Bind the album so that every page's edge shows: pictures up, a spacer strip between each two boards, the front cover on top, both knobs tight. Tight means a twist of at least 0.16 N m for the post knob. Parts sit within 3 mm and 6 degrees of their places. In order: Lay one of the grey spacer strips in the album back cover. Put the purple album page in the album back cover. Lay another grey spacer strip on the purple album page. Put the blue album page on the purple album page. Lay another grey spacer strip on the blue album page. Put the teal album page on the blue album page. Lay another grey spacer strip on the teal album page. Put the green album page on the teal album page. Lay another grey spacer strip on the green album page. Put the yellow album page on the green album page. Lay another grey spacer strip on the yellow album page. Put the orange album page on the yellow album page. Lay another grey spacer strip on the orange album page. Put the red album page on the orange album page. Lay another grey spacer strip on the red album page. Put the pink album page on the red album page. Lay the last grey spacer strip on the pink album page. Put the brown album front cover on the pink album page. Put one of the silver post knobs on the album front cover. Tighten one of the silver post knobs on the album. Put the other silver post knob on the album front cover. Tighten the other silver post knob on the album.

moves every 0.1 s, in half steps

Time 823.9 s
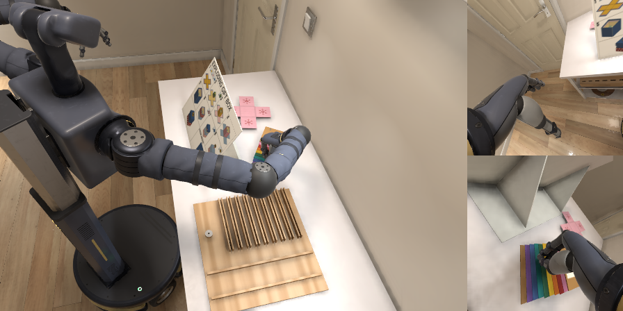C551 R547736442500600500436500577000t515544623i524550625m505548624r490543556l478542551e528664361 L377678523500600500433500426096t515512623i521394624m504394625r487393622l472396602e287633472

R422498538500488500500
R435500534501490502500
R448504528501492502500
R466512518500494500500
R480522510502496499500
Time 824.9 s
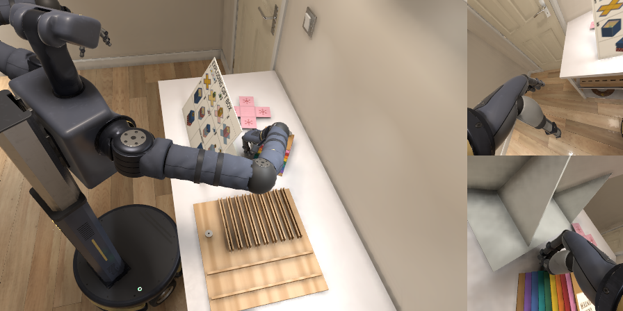C551 R533743450500600500430500571000t515544623i524550625m505548624r490543556l478542551e528666366 L377678523500600500433500426096t515512623i521394624m504394625r487393622l472396602e287634472

R510502493
R516500489500502500500
R517500487
R519500486500502500500
R519500486
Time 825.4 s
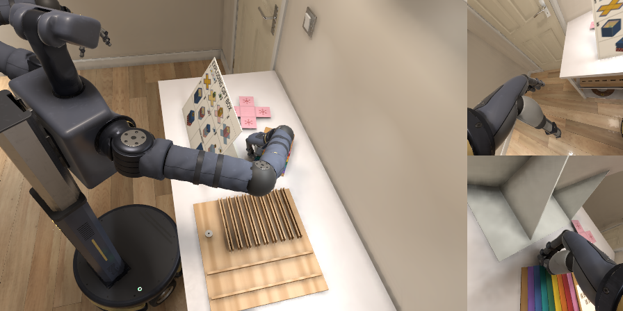C551 R537744447500600500431500572000t515544623i524550625m505548624r490543556l478542551e528666365 L377678523500600500433500426096t515512623i521394624m504394625r487393622l472396602e287634472

R519500486500502500500
R519500486
R519500486500502500500
R519500486t501511496i498494497m501496497
R521498486500502500500t501506498i499496498m501498499
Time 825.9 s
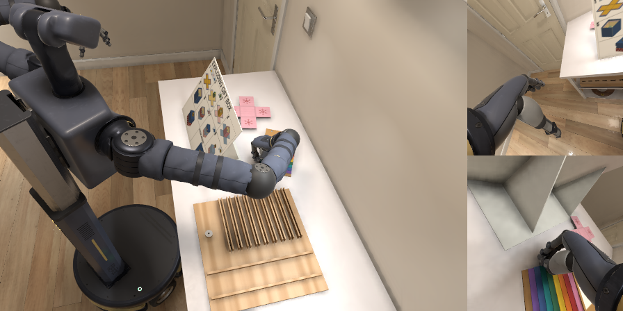C551 R542744443500600500432500573000t515543623i524550625m506549624r490543556l478542551e528667363 L377678523500600500433500426096t515512623i521394624m504394625r487393622l472396602e287634472

R521498487t501504499i499497499m501499499
R519500488500502500500t500507498i499496499m500497499
R517502487t500509497i498495498m499496498
R519500486t501510496i498494497m499495497
R519500486500502500500t501512495i498493497m499494497
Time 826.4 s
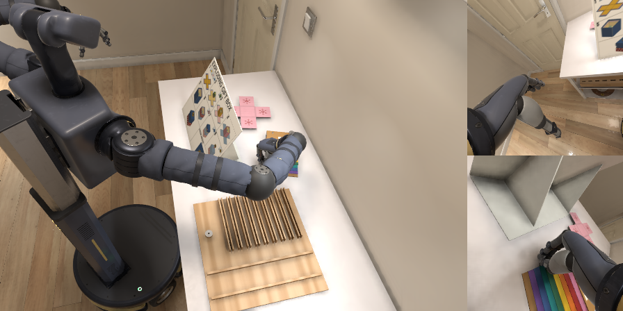C551 R547743439500600500433500574000t516544623i524550625m506549624r490543556l478542551e527667362 L377678523500600500433500426096t515512623i521394624m504394625r487393622l472396602e287634472

R516500489t500506497i498494498m500495498
R514502492t500505498m500496499e501494502
R507500496t501507498m500495498
Rt501506498m500496498
hold
Rt500508497i499495498m500498498
Rt500506498i499497499m499499499
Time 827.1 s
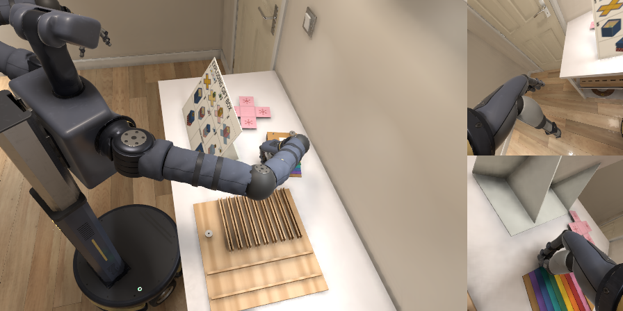C551 R549743438500600500433499575000t515542624i524549625m506549625r490543556l478542551e528667362 L377678523500600500433500426096t515512623i521394624m504394625r487393622l472396602e287634472

hold
R502500499r499500501
R503500497t500507498i499496498m500497499
R507500496t500506498i499495498m500496498
R512500492
R512500492m500496498
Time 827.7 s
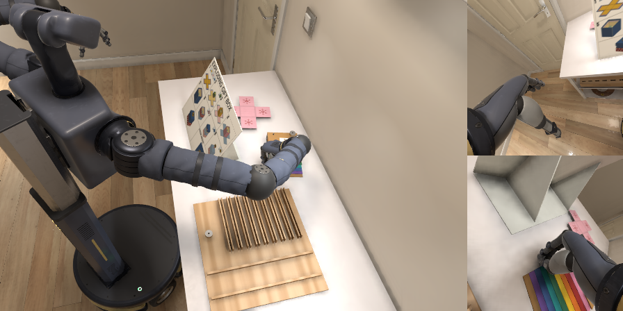C551 R551743437500600500433500575000t515543624i524550625m506549625r489543557l478542551e528667362 L377678523500600500433500426096t515512623i521394624m504394625r487393622l472396602e287634472

R512500492
R512500492t501507497i498495498m500495498
R512500492t500506497m500496498
R512502490t501508497i498494498m499495498r500500499
R512502490t501510497i498493498
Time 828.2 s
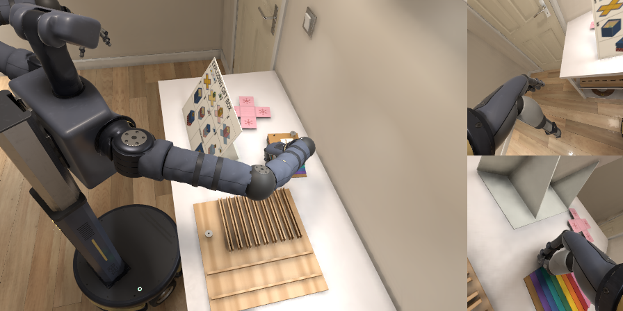C551 R554743435500600501433499575000t516542623i524549625m507548625r489543556l478542551e527667362 L377678523500600500433500426096t515512623i521394624m504394625r487393622l472396602e287634472

R512500490t501512496i498493497m499494497
R510500491t501514495i498492497m499493497
R508500491t502515494i498492497m499493496
R505500494
Rt502516494i497493497m500493496
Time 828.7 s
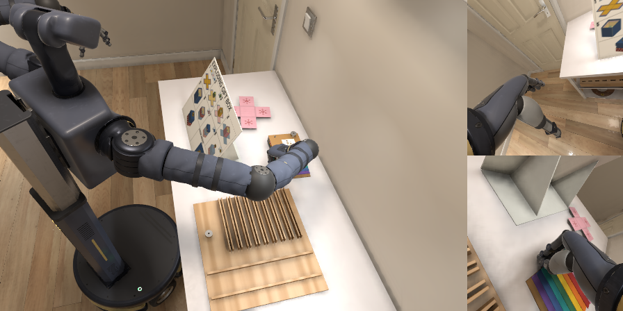C551 R556744433500600500433499575000t515543624i524547625m505547624r490543556l478542551e527668362 L377678523500600500433500426096t515512623i521394624m504394625r487393622l472396602e287634472

Rt502515494
hold
hold
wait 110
R497496497
R489492493
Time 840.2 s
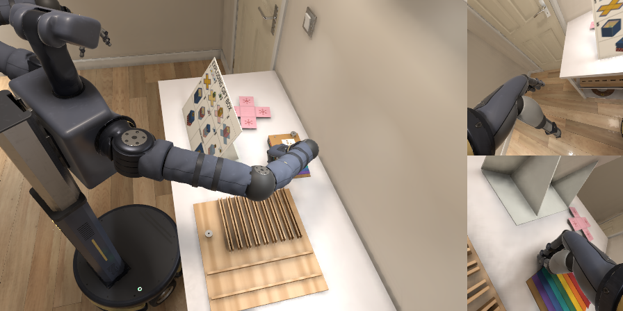C551 R556743432500600500433500575000t515544623i524549625m505547624r490543556l478542551e527668361 L377678523500600500433500426096t515512623i521394624m504394625r487393622l472396602e287634472

R481482487t502513495i497494497m501496497
R475474478
R470462469
R467454458t501514494i498492496
R463450446m499494496e477472430
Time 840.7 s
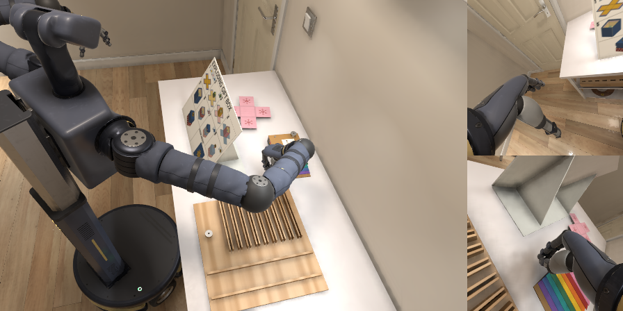C551 R549735425500600500433500575000t516544623i524550625m506548625r490543556l478542551e524664349 L377678523500600500433500426096t515512623i521394624m504394625r487393622l472396602e287634472

R461450439
R451464433i497492497
R443480427498502501500
R439492426
R437498429
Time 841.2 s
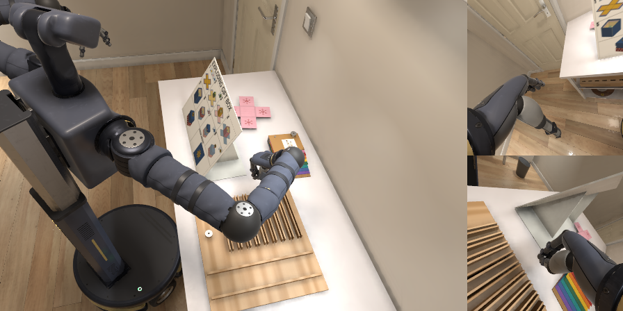C551 R535727407501600500434500575000t515545623i524551625m505548624r490543556l478542551e513660328 L377678523500600500433500426096t515512623i521394624m504394625r487393622l472396602e287634472

R438500431
R438498431
R438498431
R438500431
R438502431e425494443
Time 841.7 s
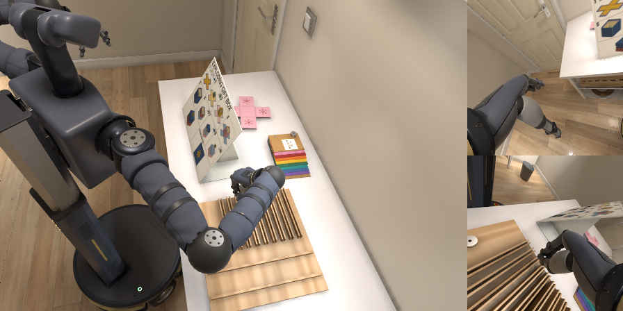C551 R519727389501600500434500575000t515545623i523551625m505548624r490543556l478542551e496657310 L377678523500600500433500426096t515512623i521394624m504394625r487393622l472396602e287634472

R436502431501502502500
R436502433
R436504431
R443510434e418490468
R450518438
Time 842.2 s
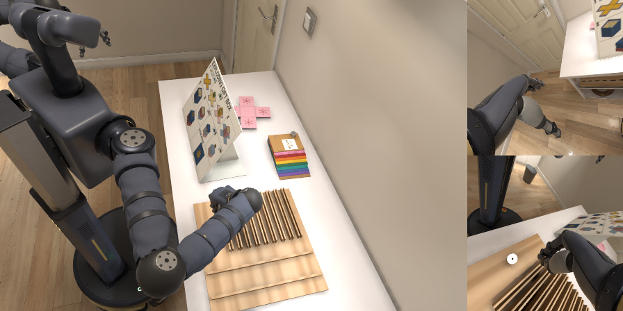C551 R502728371500600501435500576000t515545623i523551625m505548624r490543556l478542551e473654298 L377678523500600500433500426096t515512623i521394624m504394625r487393622l472396602e287634472

R464524448
R474526460
R484520474
R491510484
R496504493
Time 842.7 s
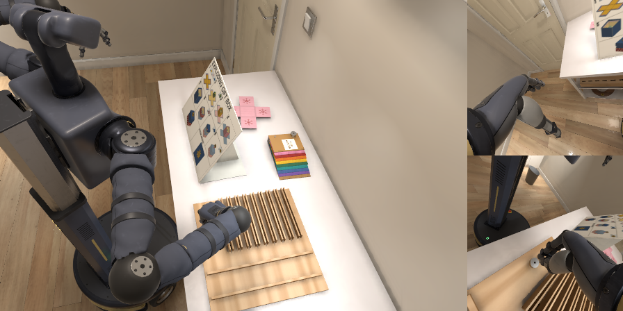C551 R495734361500600501435500576000t515545623i523551625m505548624r490543556l478542551e463652296 L377678523500600500433500426096t515512623i521394624m504394625r487393622l472396602e287634472

hold
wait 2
R499502498t501510496i498494497m500497498r500500501l500500501
R499506498t500496500i501507501m501508501r500500503
R501510496t500481501i501516501m501516501r501496506l501498505
R501512498t499476501i501517500m501520501r500497508l501497507
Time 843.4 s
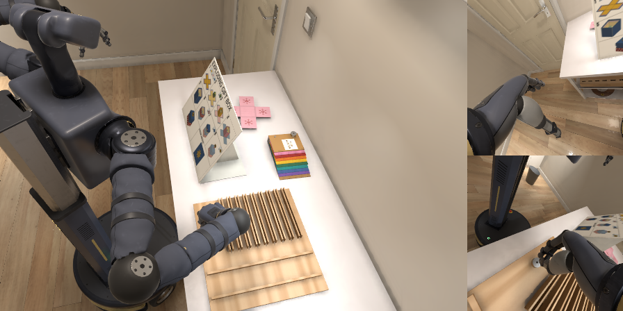C551 R495735360500600500435500576001t516540623i524557626m506555625r490542559l478541553e463652296 L377678523500600500433500426096t515512623i521394624m504394625r487393622l472396602e287634472

R499516498i500515499m500518500
R499520498i499509499m500510500r500501503l500499504
R500522500r500500502
R502520499
R502518499
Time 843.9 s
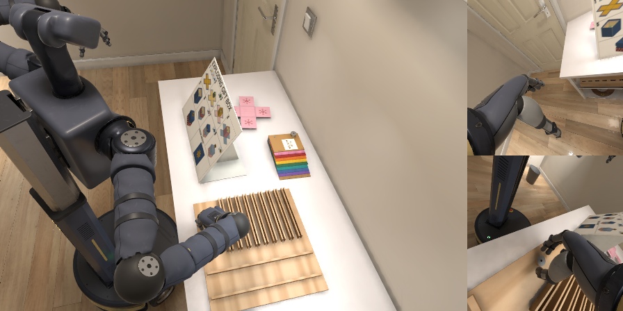C551 R495740360500600500435500576037t515521624i523573625m506572625r490540566l478539559e465653296 L377678523500600500433500426096t515512623i521394624m504394625r487393622l472396602e287634472

R501516502e504510499
R501512502
R501510502
hold
hold
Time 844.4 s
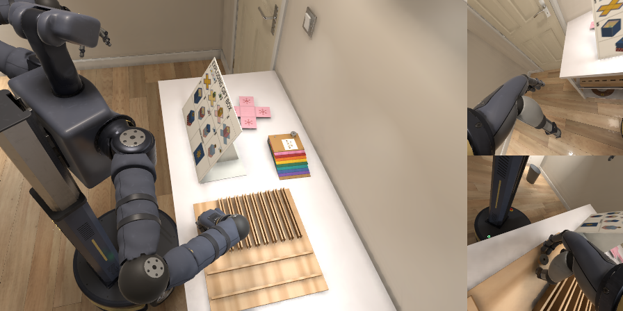C551 R495743360500600500435500576037t515521624i523573625m506572625r490540566l478539559e467655296 L377678523500600500433500426096t515512623i521394624m504394625r487393622l472396602e287633472

hold
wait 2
Rt501504500i500496500m500496500
hold
Ri500496500m500495500
Rt500503500i500496500m500495500
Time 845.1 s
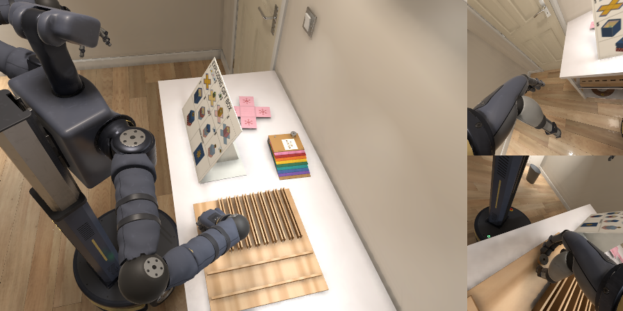C551 R495743360500600500435500576030t515524624i523569625m506568625r490540566l478539559e467655296 L377678523500600500433500426096t515512623i521394624m504394625r487393622l472396602e287633472

Ri500496500m500495500
Rt500503500i500496500m500495500
Ri500496500m500495500
Rt500503500i500496500m500495500
Rt500498500i500496500m500501500
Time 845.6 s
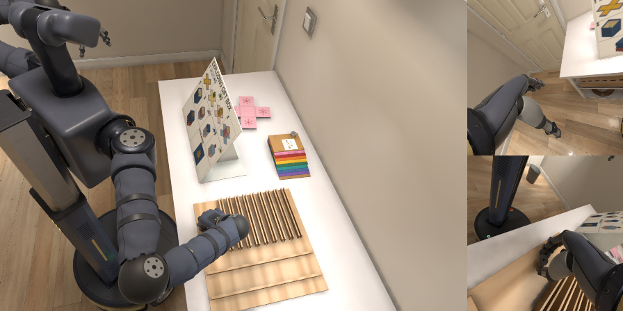C551 R495743360500600500435500576021t515526624i523563625m506562626r490540566l478539559e467655296 L377678523500600500433500426096t515512623i521394624m504394625r487393622l472396602e287633472

Ri500496500
Ri500495500
Rt500501500i501500500m500499500
Rt500506499i500499499m500496499r500500499
Rt500508499i499499499r500500497l501500497
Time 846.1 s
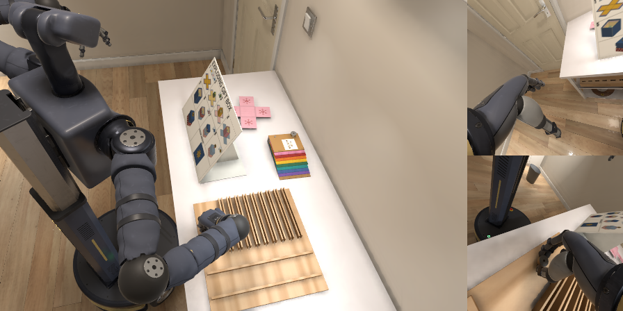C551 R495743360500600500435500576020t515526624i524560625m506562625r490540566l478539559e467655296 L377678523500600500433500426096t515512623i521394624m504394625r487393622l472396602e287633472

Ri499498499m500497499
R500496500t500507499i499497499m500496498r500500497
R500490500t500508498i500496499m500495498r500500497l501501497
R501480502t501509498
R503468503t501510498i500495499m499494498r500500497
